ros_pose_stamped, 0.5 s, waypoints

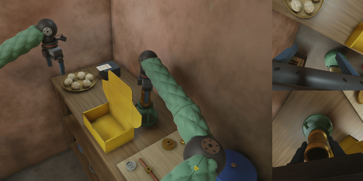R 885 199 146, 0 0 -100, -72 -70 0, 60. L 642 602 248, 0 0 -100, 0 -100 0, 110. Base. Camera 208 -313 804, 61 52 -59, 66 -75 3
right_pose: {position: {x: 0.8852, y: 0.1991, z: 0.1458}, orientation: {x: 0.921, y: -0.389, z: -0.001, w: 0.001}}
right_gripper: {position: 0.0601}
left_pose: {position: {x: 0.6415, y: 0.6018, z: 0.2481}, orientation: {x: 1.000, y: 0.000, z: -0.001, w: 0.001}}
left_gripper: {position: 0.1100}
base: {forward: 0.0000, left: 0.0000, turn_left: 0.000}

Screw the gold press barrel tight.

right_pose: {position: {x: 0.8856, y: 0.1996, z: 0.1462}, orientation: {x: 0.945, y: -0.328, z: 0.000, w: 0.002}}
right_gripper: {position: 0.0384}
left_pose: {position: {x: 0.6411, y: 0.6015, z: 0.2478}, orientation: {x: 1.000, y: 0.000, z: -0.002, w: 0.001}}
